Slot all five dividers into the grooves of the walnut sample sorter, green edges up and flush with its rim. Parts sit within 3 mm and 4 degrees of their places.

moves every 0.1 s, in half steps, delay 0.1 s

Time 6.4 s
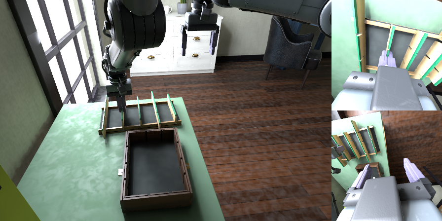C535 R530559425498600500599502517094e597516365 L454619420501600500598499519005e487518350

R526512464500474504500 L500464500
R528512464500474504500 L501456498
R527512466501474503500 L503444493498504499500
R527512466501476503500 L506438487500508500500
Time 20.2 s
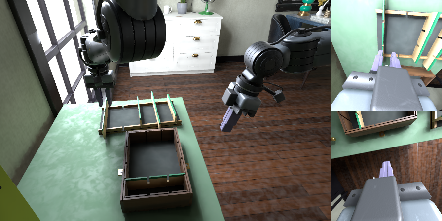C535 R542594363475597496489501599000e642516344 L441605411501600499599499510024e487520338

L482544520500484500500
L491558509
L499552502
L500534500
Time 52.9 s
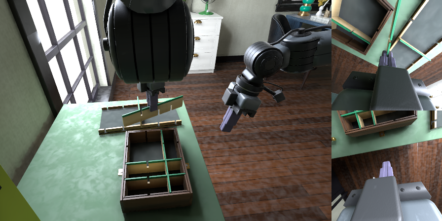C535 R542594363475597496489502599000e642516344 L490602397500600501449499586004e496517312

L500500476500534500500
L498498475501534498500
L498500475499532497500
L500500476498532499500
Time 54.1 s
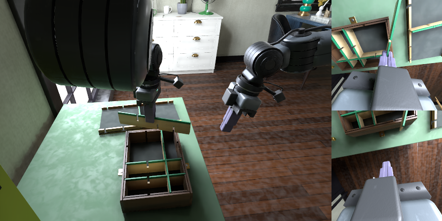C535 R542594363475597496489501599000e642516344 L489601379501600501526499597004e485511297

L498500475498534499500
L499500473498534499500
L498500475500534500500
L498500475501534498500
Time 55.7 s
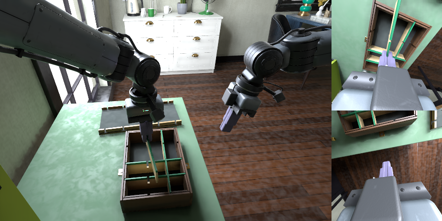C535 R542594363475597496489501599000e642516344 L486601357501600499597499524004e453496292

L501520489500514500500
L502522496
L500514500
hold
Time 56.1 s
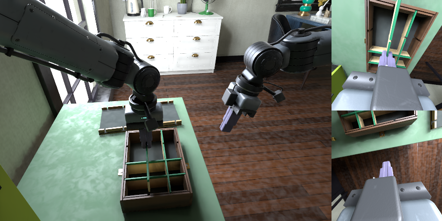C535 R542594363475597496489501599000e642516344 L486605354501600499599499513004e450496294

hold
hold
hold
Le508502493
Le531506477
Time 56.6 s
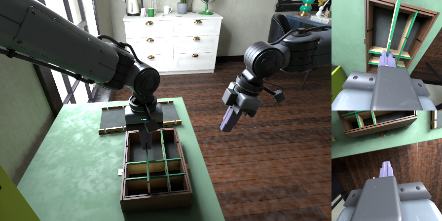C535 R542594363475597496489501599000e642516344 L486605354501600499599499513004e450496294

L502500501e548508467
L502500501502500501500e554508465
Le555506468
L498500499e543504478
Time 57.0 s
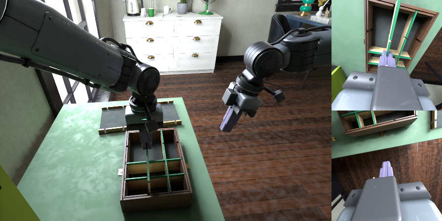C535 R542594363475597496489501599000e642516344 L486605354502600499599499513004e459497288

hold
hold
hold
hold
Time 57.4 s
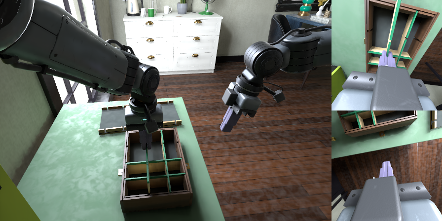C535 R542594363475597496489501599000e642516344 L486605354501600500599499513004e464498285

L500500500
L498502499
L498504499
L498506499
L500508500
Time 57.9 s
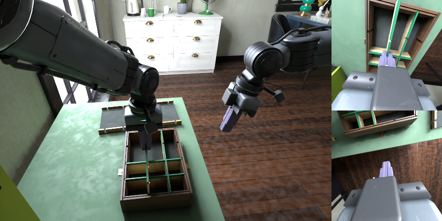C535 R542594363475597496489501599000e642516344 L486606354501600500599499513004e464498285

L500508500
L500508500
L500508500
L500506500
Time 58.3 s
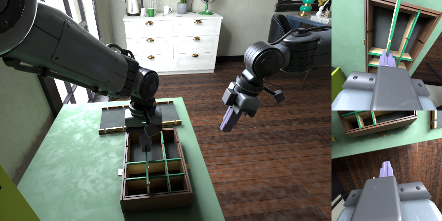C535 R542594363475597496489501599000e642516344 L486608354501600500599499513004e464498286

L500506500
hold
hold
hold
L500504500
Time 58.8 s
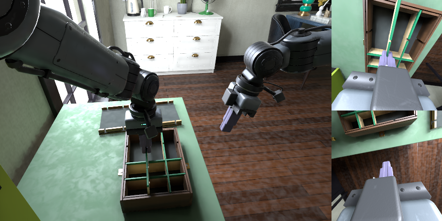C535 R542594363475597496489501599000e642516344 L486609354501600500599499513004e464499287

L500508500
L500510500
L501512498
L501512498
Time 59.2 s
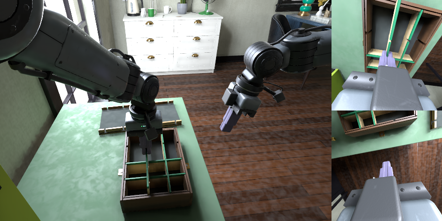C535 R542594363475597496489501599000e642516344 L486611354501600500599499513004e465500287

L500512500
L500510500
L500508500
L500506500
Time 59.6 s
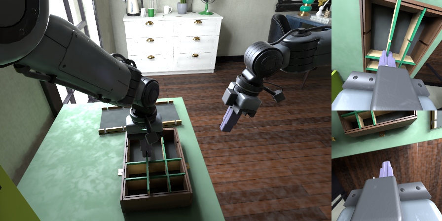C535 R542594363475597496489501599000e642516344 L486613354501600500599499513004e465500288

L500506500
hold
hold
hold
L500502500
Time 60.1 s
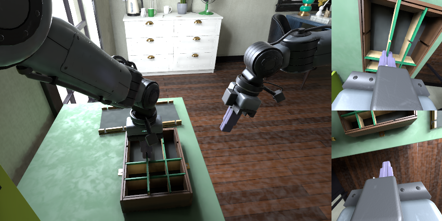C535 R542594363475597496489501599000e642516344 L486614354501600500599499513004e465501289

L500506500
L500510500
L500514500
L500516500
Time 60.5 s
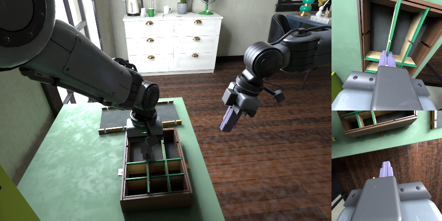C535 R542594363475597496489501599000e642516344 L486616354501600500599499513004e465501290

L500514500
L502510501
L500508500
hold
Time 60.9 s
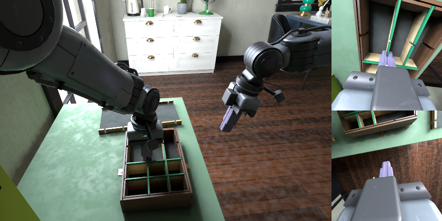C535 R542594363475597496489501599000e642516344 L486619354501600500599499513004e466503291

hold
hold
L500502500500500500520
hold
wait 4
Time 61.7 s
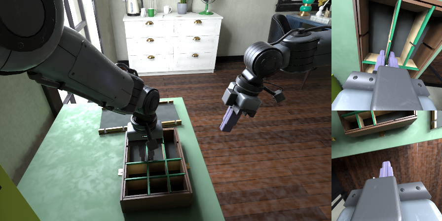C535 R542594363475597496489501599000e642516344 L486619354501600500599499513022e466503291

hold
hold
L500480500
L499460502
L496448514
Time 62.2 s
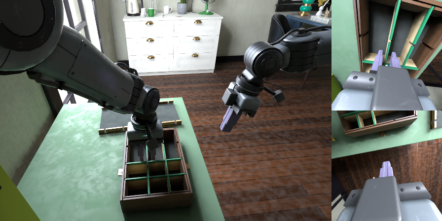C535 R542594363475597496489501599000e642516344 L486618354501600500599499513024e466502291

L494446528
L489462552500498500500
L486484573
L484494587500498500500
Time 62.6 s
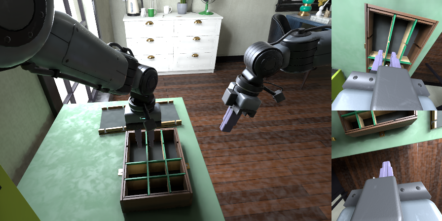C535 R542594363475597496489502599000e642516344 L484607360501600500599499513024e467502289

L483496589500496500500
L483496589
L483496589498498499500
L481496588500498500500
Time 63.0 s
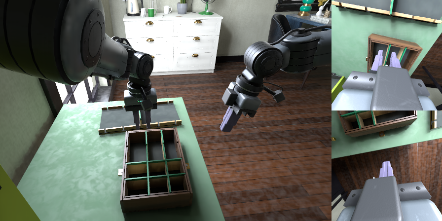C535 R542594363475597496489501599000e642516344 L481606380501600500599499515024e473511302

L481498588500498500500
L481498588499496502500
L482496591
L484496587500498500500
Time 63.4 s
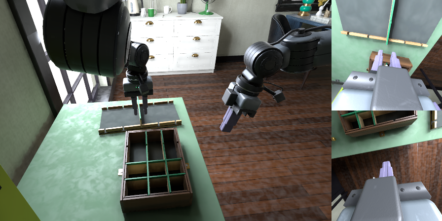C535 R542594363475597496489501599000e642516344 L476605400501600499598499517024e477517320

L481500584500498500500
L483510574500498500500
L487524560
L493544534
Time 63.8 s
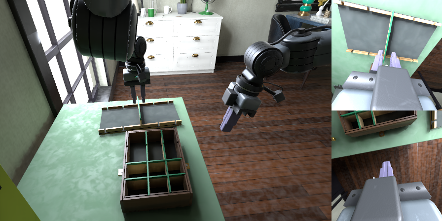C535 R542594363475597496489501599000e642516344 L473606418501600499598499519024e476518338

L496556514502498501500
L497550501
L501534498
L500516500
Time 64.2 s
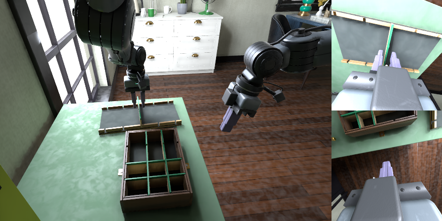C535 R542594363475597496489501599000e642516344 L472617423501600499598499520024e474517348

L501506498
hold
hold
hold
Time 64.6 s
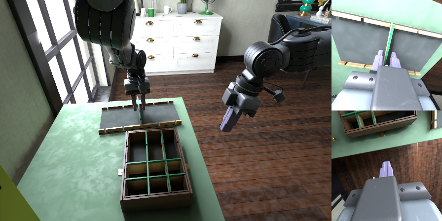C535 R542594363475597496489501599000e642516344 L472619423501600500598499520024e474516349

L498500499500500500494
L497500501500500500476
hold
hold
hold
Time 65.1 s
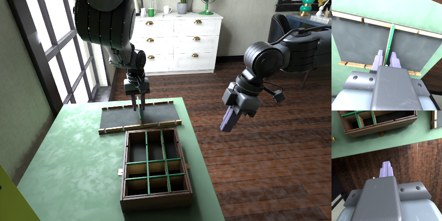C535 R542594363475597496489501599000e642516344 L471619423501600500598499520019e474516349

hold
hold
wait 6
L500494500
L500486500
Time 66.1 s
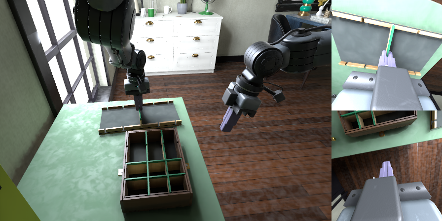C535 R542594363475597496489501599000e642516344 L471619423501600500598499520004e474516349

L500478500
L500472500
L500462500
L500454500
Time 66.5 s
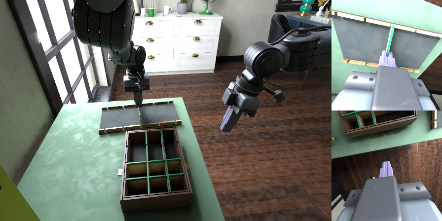C535 R542594363475597496489501599000e642516344 L471614423501600500598499520004e474517346

L500456500
L500460500
L500470500
L500480500
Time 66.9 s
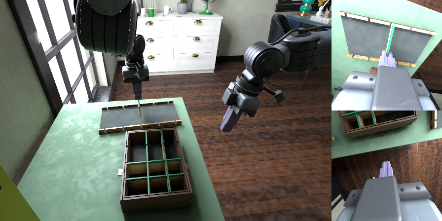C535 R542594363475597496489502599000e642516344 L471605423501600500598499520004e476518342

hold
L500498500
hold
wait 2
Le514504498
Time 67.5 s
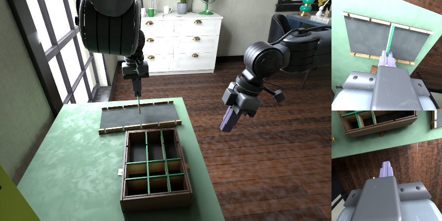C535 R542594363475597496489501599000e642516344 L471602423501600500598499520004e477518342

Le528506493
Le530506492
Le525504494
hold
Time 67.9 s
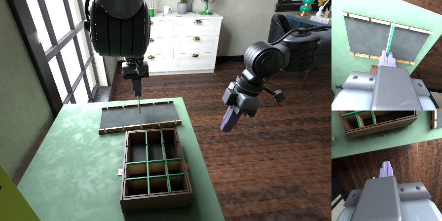C535 R542594363475597496489501599000e642516344 L471602423502600500598499520004e482519340

hold
hold
L504496491500508500500
L507494481500516500500
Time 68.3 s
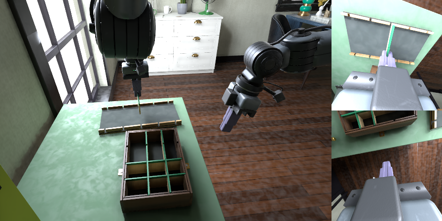C535 R542594363475597496489501599000e642516344 L471602423501600500598499520004e484519340

L510492469500524500500
L512488464500530500500
L514486460498532499500
L514486460498534499500
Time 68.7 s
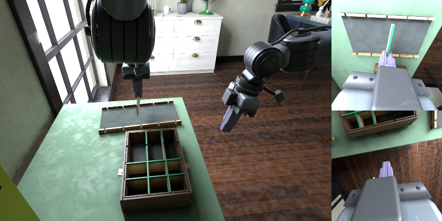C535 R542594363475597496489501599000e642516344 L473600417501600500600499502004e484519333

L513486462500534500500
L512486459500532500500
L512486459500532500500
L514488460500532500500
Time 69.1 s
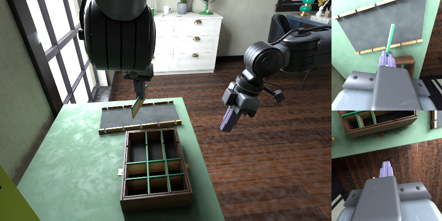C535 R542594363475597496489502599000e642516344 L476596408501600499597499476004e484519325

L514488460498534499500
L514488460498534499500
L516486461500532500500
L516486461500532500500
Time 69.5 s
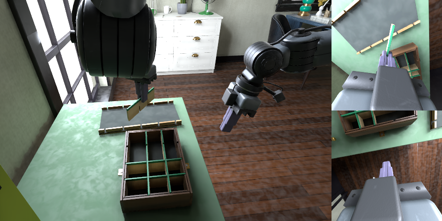C535 R542594363475597496489502599000e642516344 L479594400500600499588499452004e485518317

L514488460500534500500
L513490462500534500500
L514490460498532499500
L514492460498532499500
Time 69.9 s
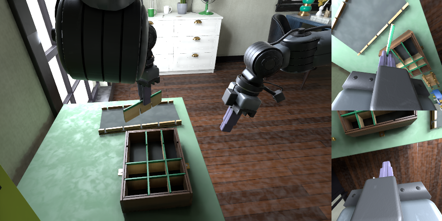C535 R542594363475597496489502599000e642516344 L482591391500600499573500431004e483516310

L514496460500534500500
L512498459500534500500
L512500459500532500500
L516500461501532498500
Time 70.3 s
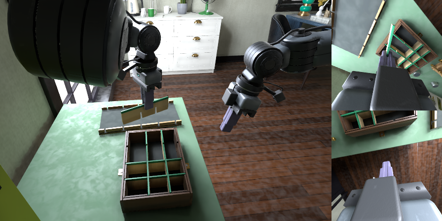C535 R542594363475597496489502599000e642516344 L485589382499600499552499415004e477512303

L515500458499534497500
L515500458498532499500
L515500463500530500500
L511500468500526500500
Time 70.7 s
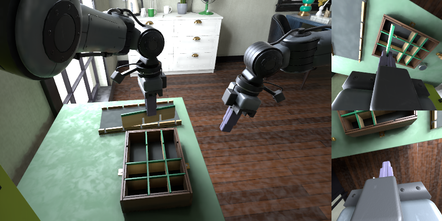C535 R542594363475597496489501599000e642516344 L489589374500600499529499404004e466506298

L507498475500520500500
L506498483500514500500
L502500490
hold
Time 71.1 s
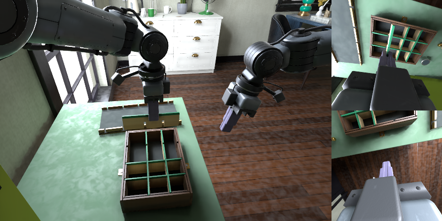C535 R542594363475597496489501599000e642516344 L491589368499600499513499401004e457502297

hold
hold
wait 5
L502502501e508502497
L503508504501500498500e514504493
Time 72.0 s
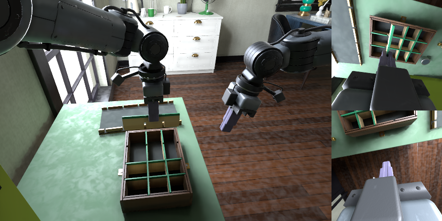C535 R542594363475597496489501599000e642516344 L491589367499600499513499401004e456501297

L504518506e522506490
L505526509501500498500e533508487
L504534506e539508483
L499540502e542506482
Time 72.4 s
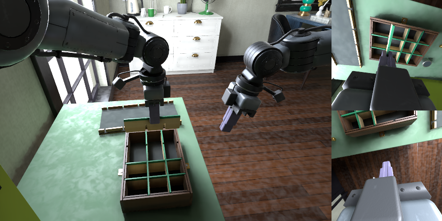C535 R542594363475597496489501599000e642516344 L492593369501600499513499401004e462503294

L495538496e539504483
L493530492501500503500e532504484
L493520492e521502488
L495510496
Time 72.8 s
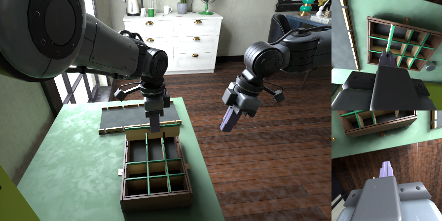C535 R542594363475597496489501599000e642516344 L491601368500600499513499401004e471505291

L498502499
hold
hold
L500506500
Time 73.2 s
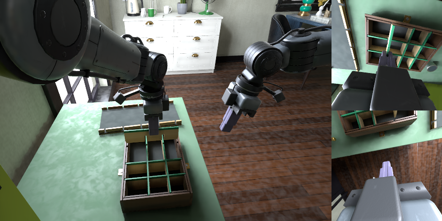C535 R542594363475597496489501599000e642516344 L490602368500600499513499401004e472505290

L500512500
L500512500
L500508500
L500506500
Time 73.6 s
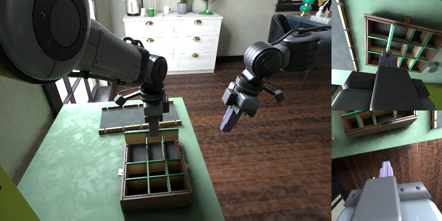C535 R542594363475597496489501599000e642516344 L490604368500600499513499401004e472505291

L502504501
hold
L500500500
hold
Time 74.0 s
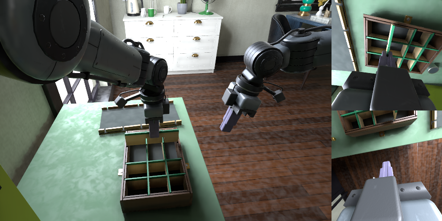C535 R542594363475597496489501599000e642516344 L491605368500600499513499401004e471505292

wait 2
L500502500
hold
L500504500
L500506500
L500508500
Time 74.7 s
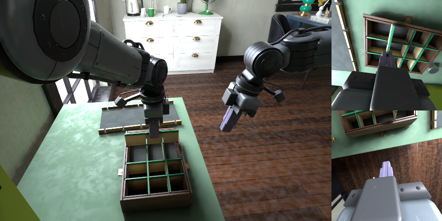C535 R542594363475597496489501599000e642516344 L491606368500600499513499401004e471505292

L500508500
L500508500
L500510500
L500508500
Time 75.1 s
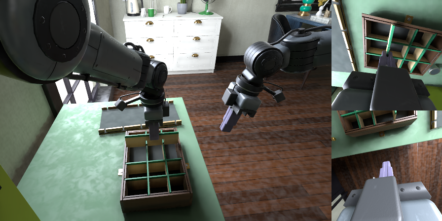C535 R542594363475597496489501599000e642516344 L491608368500600499513499401004e471506293

L500504500
L500502500
hold
hold
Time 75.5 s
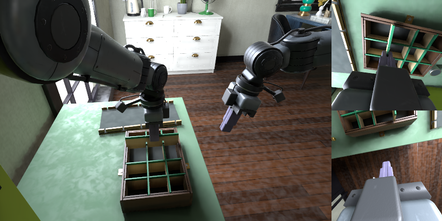C535 R542594363475597496489501599000e642516344 L491609368500600499513499401004e471506293

L498504499
L499508497
L501510498
L501512498
